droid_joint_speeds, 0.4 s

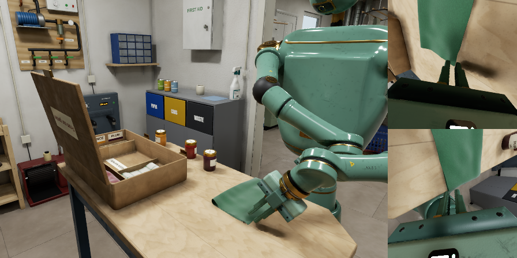R joints 74 -23 -116 63 127 -128 138, 319 47 29, 0 -58 -81, 0 -81 58, 13. L joints 41 15 -40 74 81 -80 -126, 542 50 30, 18 -57 -80, 0 82 -58, 13. Torso joints 389. Base. Camera 1045 343 438, -65 -70 -30, -73 68 1

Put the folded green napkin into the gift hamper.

[0.18, 0.18, 0.24, 0.40, -0.09, 0.19, 0.02, 0.88, 0.17, 0.09, -0.15, 0.24, -0.03, -0.41, 0.49, 0.88, 0.000, 0.000, 0.000, 0.000]
